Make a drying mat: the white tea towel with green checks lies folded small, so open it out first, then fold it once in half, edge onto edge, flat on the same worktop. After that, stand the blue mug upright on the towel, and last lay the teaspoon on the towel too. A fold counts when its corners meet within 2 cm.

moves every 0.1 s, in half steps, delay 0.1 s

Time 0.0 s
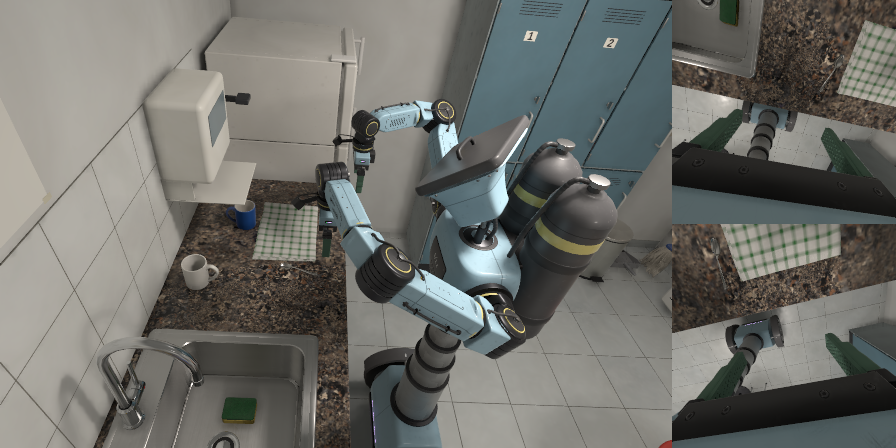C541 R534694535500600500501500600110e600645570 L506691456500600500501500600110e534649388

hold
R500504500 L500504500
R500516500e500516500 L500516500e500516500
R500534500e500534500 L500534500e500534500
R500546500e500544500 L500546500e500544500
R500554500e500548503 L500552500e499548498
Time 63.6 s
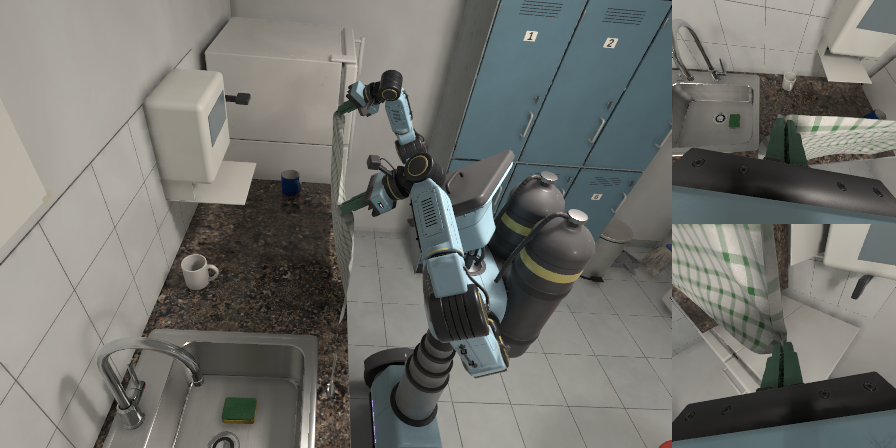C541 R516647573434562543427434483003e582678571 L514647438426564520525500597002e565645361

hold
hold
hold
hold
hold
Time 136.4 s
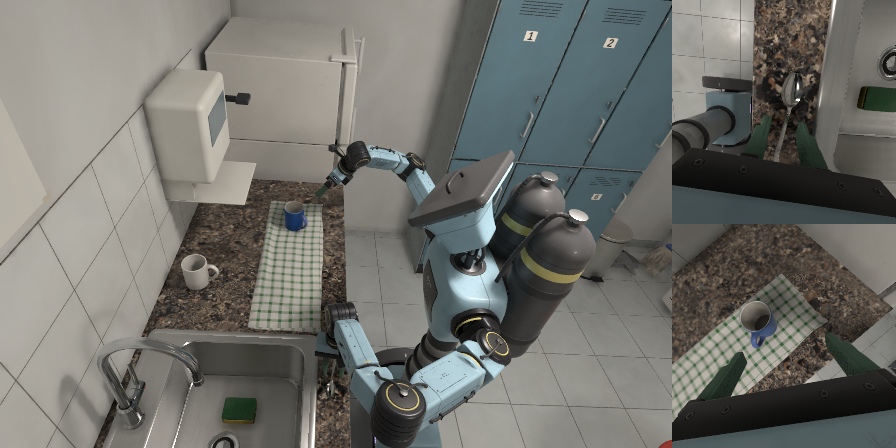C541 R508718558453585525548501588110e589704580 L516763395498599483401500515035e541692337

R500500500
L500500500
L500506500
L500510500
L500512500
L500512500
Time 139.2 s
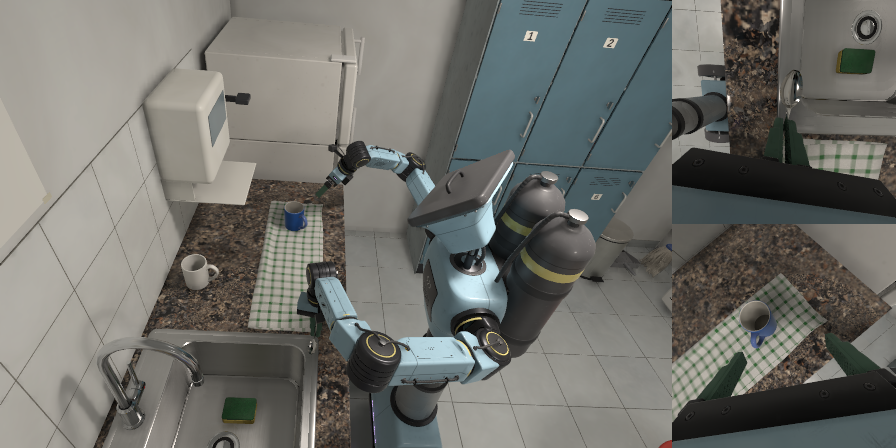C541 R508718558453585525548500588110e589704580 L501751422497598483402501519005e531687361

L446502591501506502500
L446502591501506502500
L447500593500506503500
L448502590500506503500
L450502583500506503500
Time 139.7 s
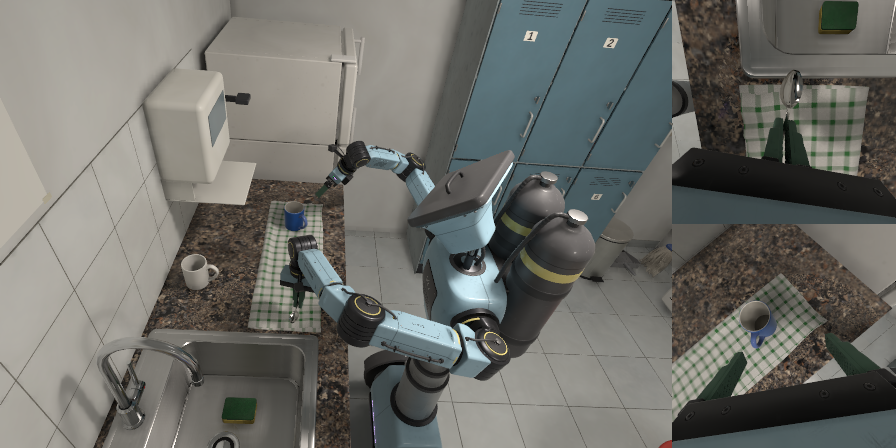C541 R507718559453585525548500588110e589704580 L485751449497598483403501525005e528694397

L459518569
L468536554501502502500
L476548541501502502500
L486550521
L494544505
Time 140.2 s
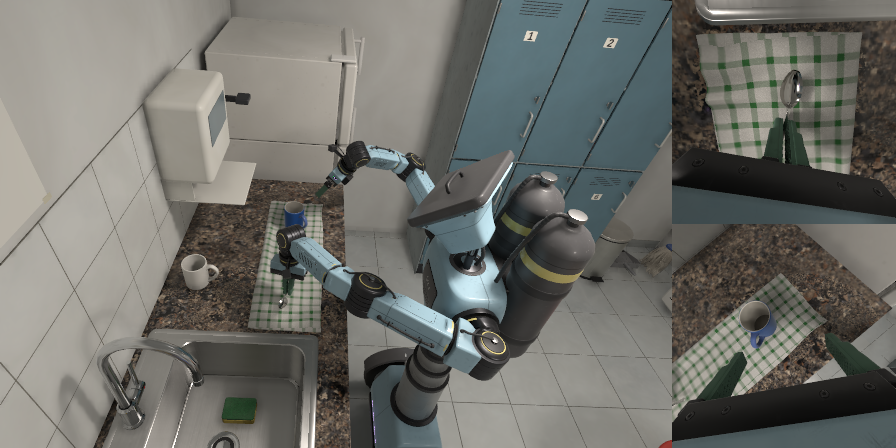C541 R507718559454585525548500588110e589704580 L478760463496599483404501527005e534705420

L496526498
hold
hold
hold
hold
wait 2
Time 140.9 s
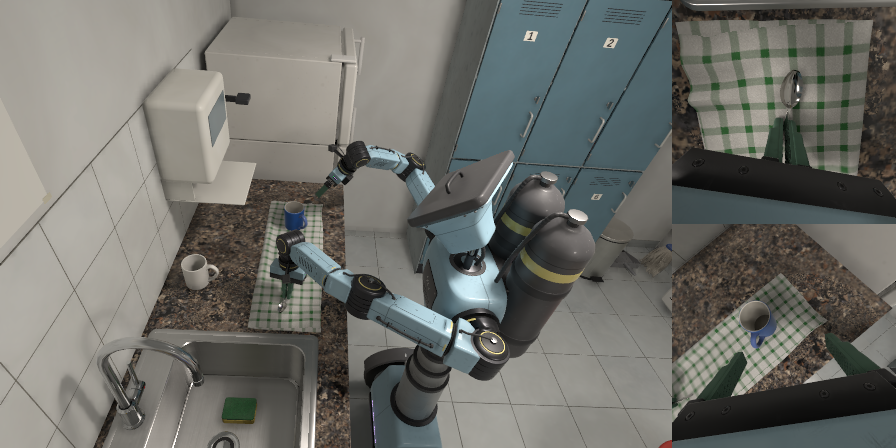C541 R508718559453585525548500588110e589704580 L477764463496598483404500527005e534707420

L499498498
hold
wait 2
L502504499500500500525
hold
L500502500
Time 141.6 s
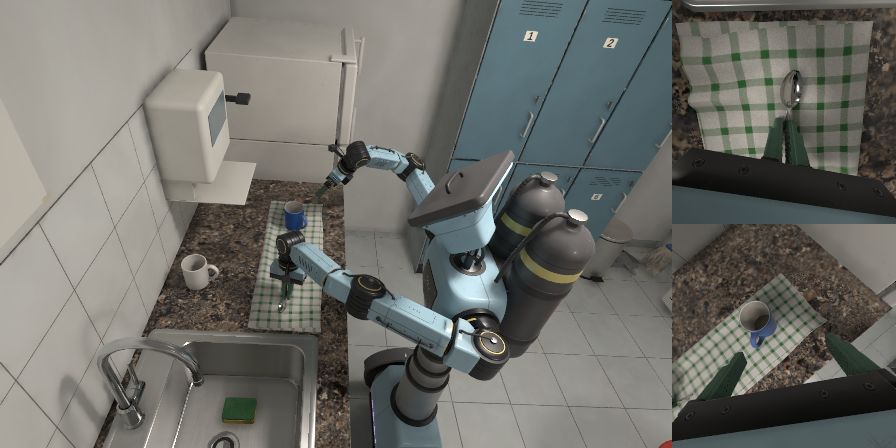C541 R507718559453585525548500588110e589704580 L477764462496599483404500527020e533707419

L501494502
L500458500
L501420494
L510414480500502500500
L520430460500506500500
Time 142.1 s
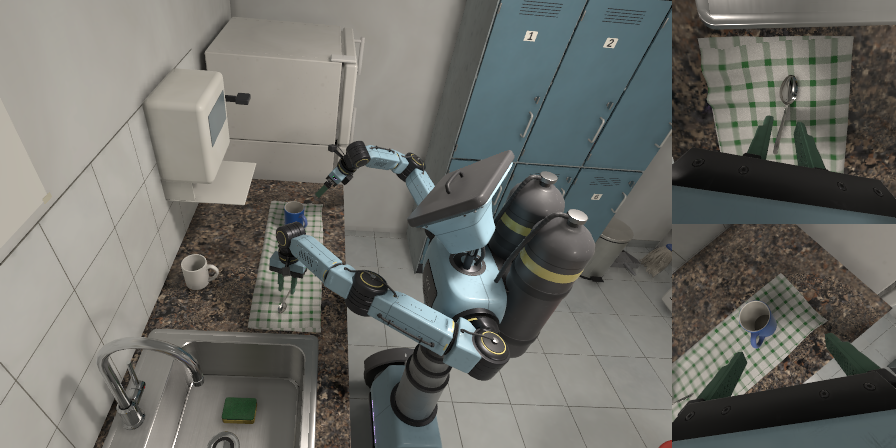C541 R507718559453585525548500588110e589704580 L478752462495599483404500528030e534702419

L529446438502510499500
L538458424503514498500
L541466419503516498500
L540466417502516499500
L538468418500514497500e511464399
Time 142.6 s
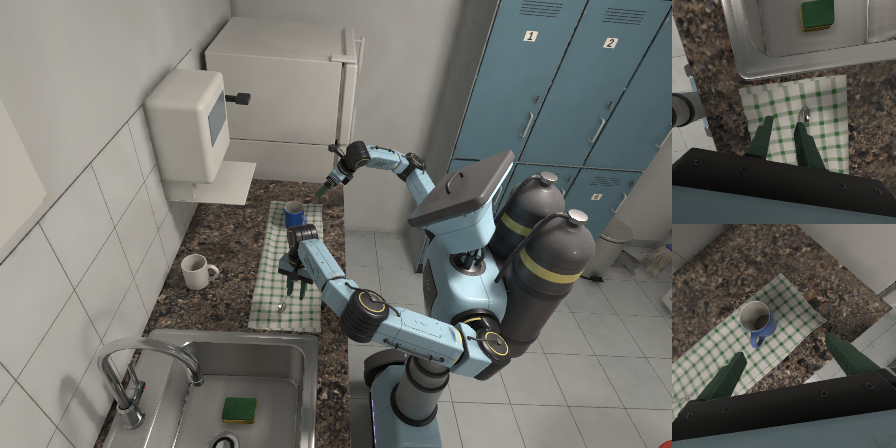C541 R508718559453585525548501588110e589704580 L487739443493599486408499539030e528688390

L541468419502514496500
L543468417502514496500
L540468420500514497500
L526478445500510497500
hold
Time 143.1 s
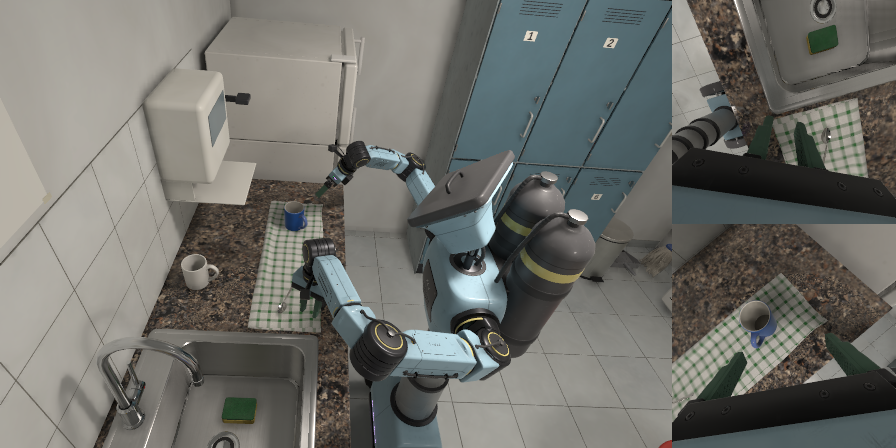C541 R508718558453585525548500588110e589704580 L497730422492599488414499551030e533680363

hold
hold
hold
hold
hold
hold
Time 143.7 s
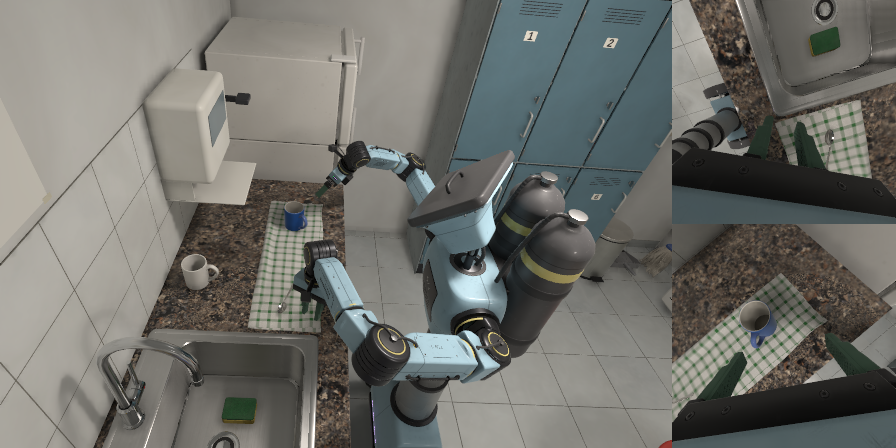C541 R507718559454585525548500588110e589704580 L498730421493599488414500551030e534680361

hold
R503508538500506500500
R506518574500510500500 L501500502
R508522590500512500500
R508522590500512500500
R508520587500512500500
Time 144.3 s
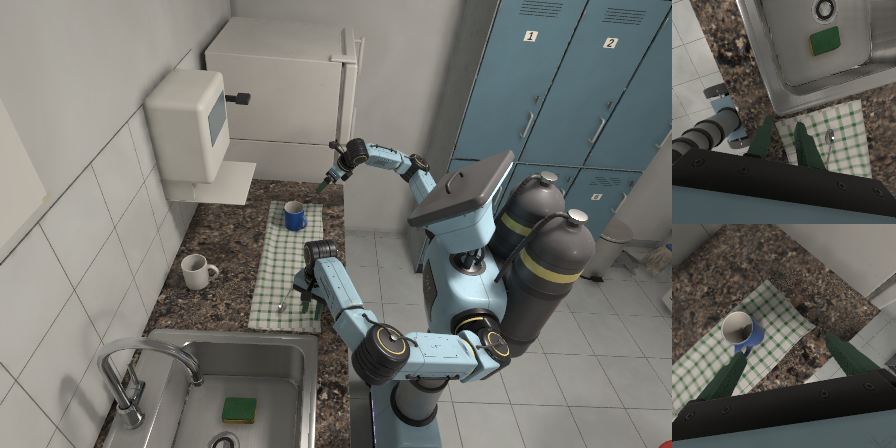C541 R508721574455585528555501584110e597707582 L498730421493599488414500551030e534680361

R508522587500512500500
R507520585500514500500
R506520581502512499500
R505516564503510500500
R505512546501508502500
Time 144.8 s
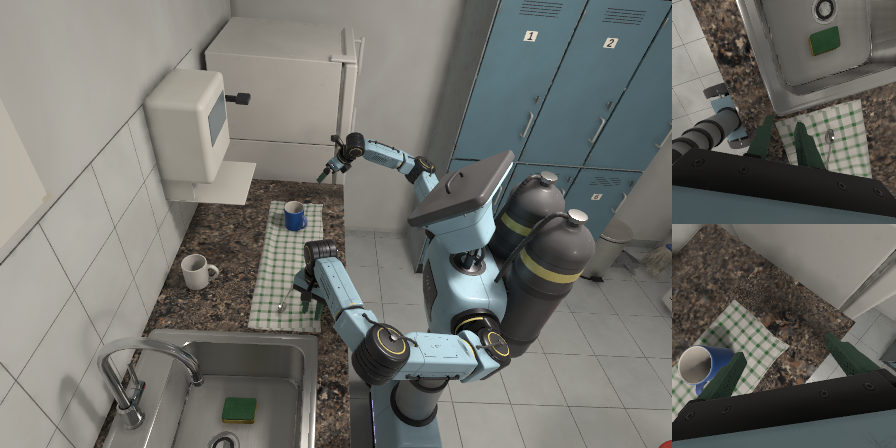C541 R510727596459585533564500577110e601709582 L498730421493599488414500551030e534680361

R504504525
R502500509
hold
R499500498
hold
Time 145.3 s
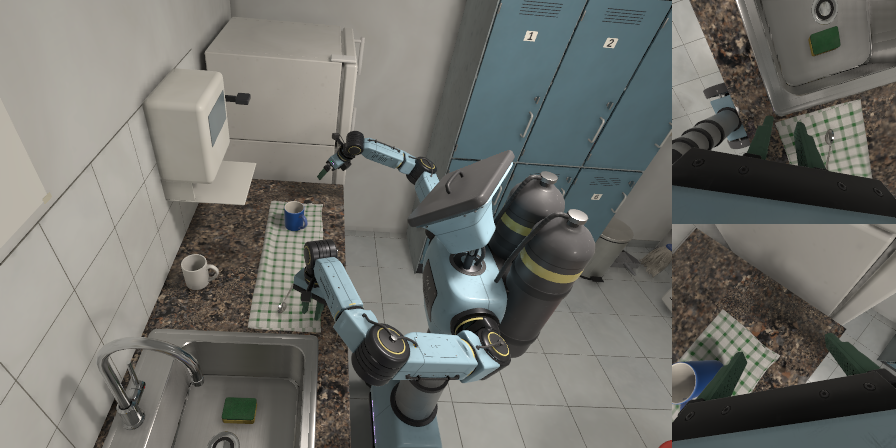C541 R511728601460585534566501576110e602709583 L498730421493599488414500551030e534680361

hold
hold
hold
hold
hold
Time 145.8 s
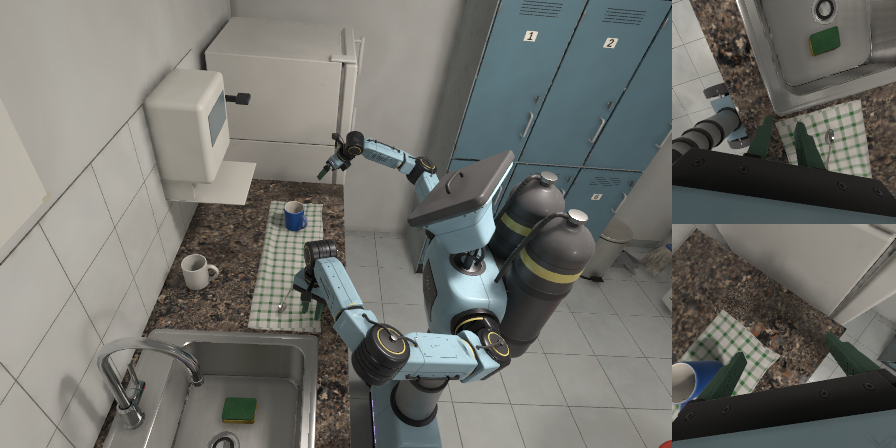C541 R511728601460585534566501576110e602709583 L498730421493599488414500551030e534680361

done
